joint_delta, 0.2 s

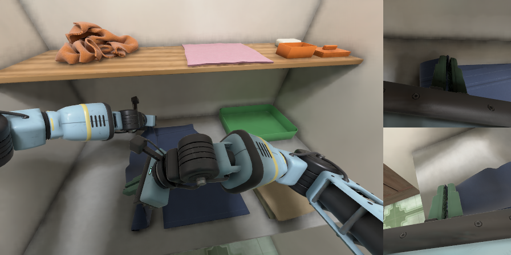R joints 90 15 -71 122 -119 62 14, 353 140 983, 5 78 -62, 100 -7 0, 5. L joints 120 26 -121 75 -138 32 80, 750 175 883, 77 -13 -62, -16 -99 1, 6. Torso joints 411. Base. Head -3 42. Camera 196 -4 1323, 74 -4 -67, -5 -100 0

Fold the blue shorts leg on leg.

R504479495481511496483502 L499538508526484511505501 B499500482 E500500
